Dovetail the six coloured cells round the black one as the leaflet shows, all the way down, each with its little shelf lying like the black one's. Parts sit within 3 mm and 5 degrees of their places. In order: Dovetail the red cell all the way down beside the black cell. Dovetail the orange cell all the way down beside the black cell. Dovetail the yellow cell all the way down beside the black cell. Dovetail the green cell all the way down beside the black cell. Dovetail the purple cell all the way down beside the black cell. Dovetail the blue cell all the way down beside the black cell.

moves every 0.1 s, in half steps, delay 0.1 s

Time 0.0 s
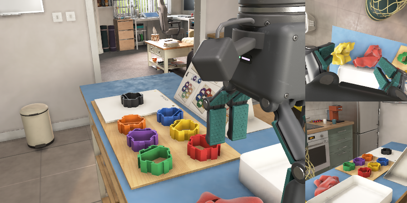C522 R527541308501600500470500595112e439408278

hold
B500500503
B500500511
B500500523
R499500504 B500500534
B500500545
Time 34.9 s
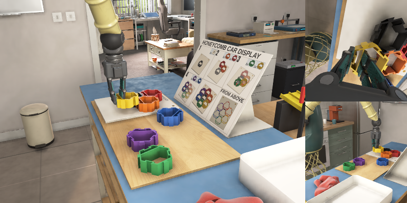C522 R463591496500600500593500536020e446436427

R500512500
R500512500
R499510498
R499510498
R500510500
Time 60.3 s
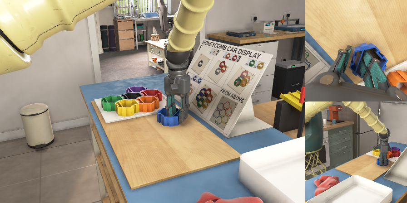C522 R520601475500600500413500549035e527470380

R500500500500500500465
hold
hold
hold
hold
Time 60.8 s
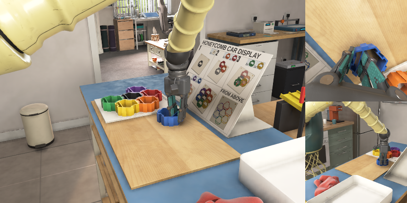C522 R520602475500600500413500549020e527470380

hold
R498474501
R497448503500502500500
R484426513500510500500e486462488
R467424525500524500500e476456504
R445442545500542500500e457456537
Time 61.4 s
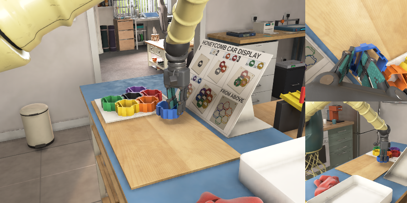C522 R519592476500600500414500551020e526465378

R426464561500558500500e443460565
R416484568497570499500e433466582
R414494569500576500500e424470588
R416500568500580500500e418474589
R416498568502586499500e413476586
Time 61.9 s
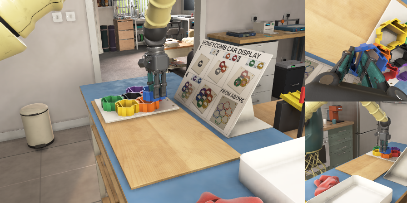C522 R500584491500600499454501589020e510454396

R416498568502588499500
R416500568502588499500
R416498568500588500500e397486576
R416498568500588500500e398494571
R416500568502584499500e398498567
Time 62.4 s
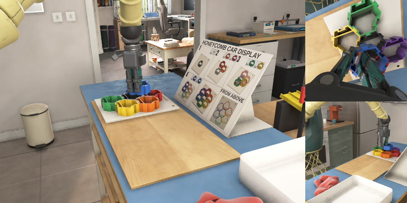C522 R477583510500600499533500594020e484449418

R418502567502578499500e398504562
R422502561502568499500e406510555
R430504555500556500500e417514546
R445508545500542500500e437518537
R457514533502532499500e453518528
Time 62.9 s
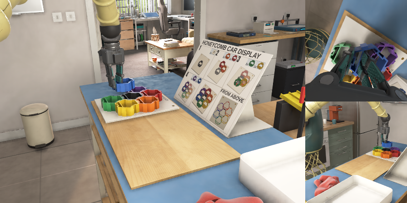C522 R456584527500600499585500552020e458450435

R472518521502520499500
R485514511502512499500
R495506504
R500502500
hold
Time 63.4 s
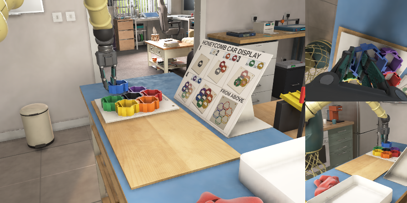C522 R449588533500600500593500536020e450454440

R500500500
hold
R498502501
R498506501
R498508501
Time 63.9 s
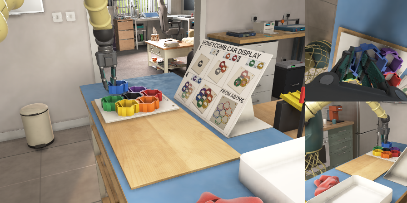C522 R449588533500600500593500536020e450454440

R500506500
R499504498
R499506498
R499506498
R502508499
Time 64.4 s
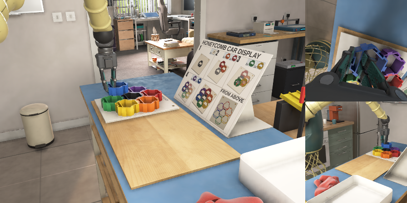C522 R449590533500600500593500536020e450455440

R502508499
R500510500
R500510500
R498512501
R498512501
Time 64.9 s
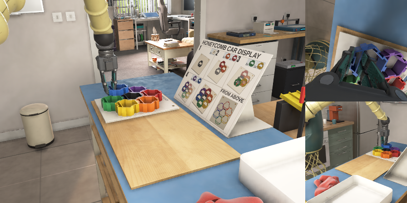C522 R449593533500600500593500536020e450457441

R500510500
R500510500
R500510500
R500510500
R500510500
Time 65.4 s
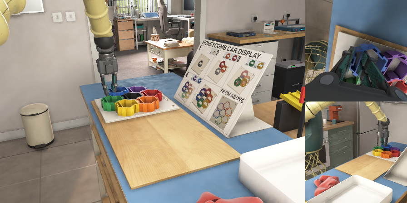C522 R449596533500600500593500536020e450459442

R500512500
R500512500
R500510500
R498508501
hold
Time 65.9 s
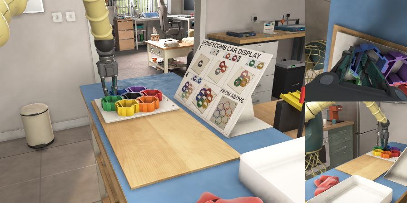C522 R449599533500600500593499536020e450460444

hold
R500500500500500500500
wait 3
R500500500500500500515
R500500500500500500513
hold
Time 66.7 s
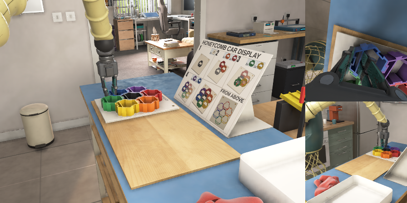C522 R449599533500600501593499536025e449460443

hold
R500492500
R500472500498500501500
R497448499498500501518
R495426498
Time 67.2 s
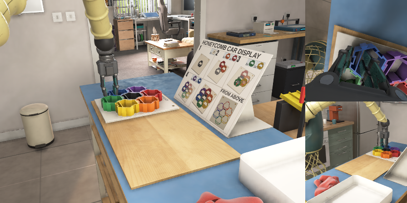C522 R449596533500600500593500536033e449459443

R487412495500500500540e495448467
R472410490500500500540e490444465
R458418483500500500540
R443432478498500501522
R441446479e480462474
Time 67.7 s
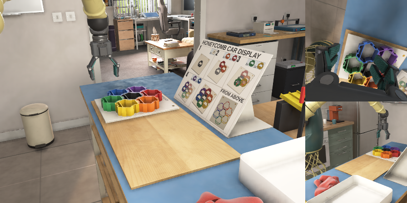C522 R443575530500600501593500536100e445445434

R451462481e498474479
R471476488e507486486
R486488493e508494492
hold
hold
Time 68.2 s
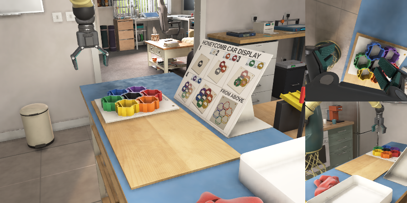C522 R432565526500600500593500536112e443438429

hold
hold
hold
hold
hold
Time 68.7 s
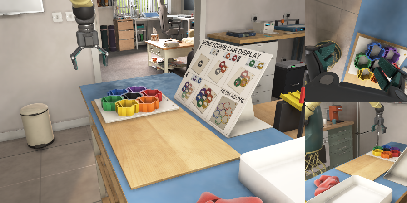C522 R432565526500600500593500536112e443438429

hold
R500500500
hold
hold
hold
